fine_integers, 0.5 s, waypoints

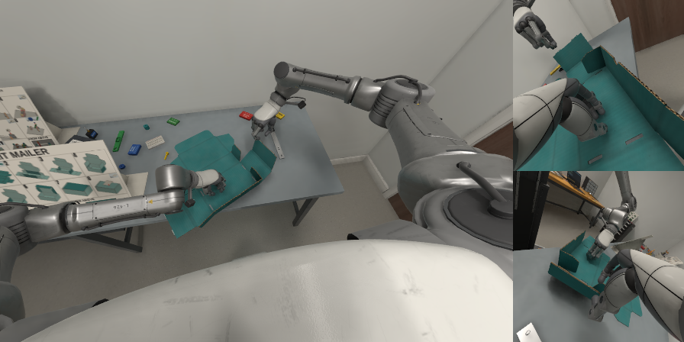R 614 -159 134, -5 13 -99, -40 91 14, 15, tips 16 28 122, 18 72 123, 7 46 76, -11 45 67. L 467 73 19, 0 0 -100, -44 90 0, 16, tips 16 -34 134, 25 -67 136, 6 -66 135, -12 -67 131. Base. Head -13 58. Camera 119 -17 683, 52 -12 -85, -23 -97 0
61415,-15896,13426,6454,-30398,-2086,1491,1599,2794,12185,1815,7193,12285,688,4615,7624,-1064,4524,6706,46700,7250,1884,7112,-30576,-66,1621,1585,-3431,13448,2470,-6702,13551,633,-6644,13508,-1151,-6746,13107,0,0,0,-2344,10077

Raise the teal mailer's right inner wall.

61604,-15838,13240,6449,-30377,-2038,1438,1557,2845,12182,1799,7215,12385,689,4704,7936,-1063,4324,7106,46681,7357,4752,7125,-30597,7,1465,1576,-3542,13368,2474,-6705,13542,634,-6691,13587,-1152,-6665,13106,2,4,2,-2344,10077
